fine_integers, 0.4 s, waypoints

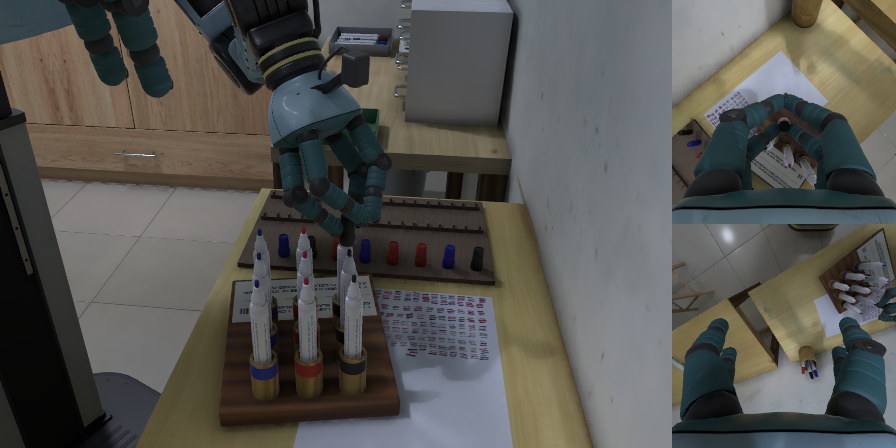R 536 -221 1137, 0 0 -100, 0 100 0, 112, tips 19 -66 131, 19 66 131, -19 66 131, -19 -66 131. L 563 46 953, 56 -16 -81, -28 -96 0, 0, tips 19 5 130, 19 -5 130, -19 -11 131, -19 12 130. Base. Camera 822 -383 1241, -47 72 -51, 84 55 0
53577,-22130,113745,4,-31401,3,11170,1857,-6585,13115,1857,6570,13121,-1857,6570,13121,-1857,-6570,13121,56279,4588,95315,28799,-4113,9303,0,1860,529,12991,1857,-525,13046,-1857,-1127,13068,-1857,1216,13044,0,0,0

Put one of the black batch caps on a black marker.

53572,-22140,113746,12,-31406,6,11170,1857,-6583,13117,1857,6567,13123,-1857,6567,13123,-1857,-6567,13123,56688,4608,94367,28788,-4111,9326,0,1860,-527,12433,1857,1233,12055,-1857,700,12183,-1857,-583,12146,-6,-2,2
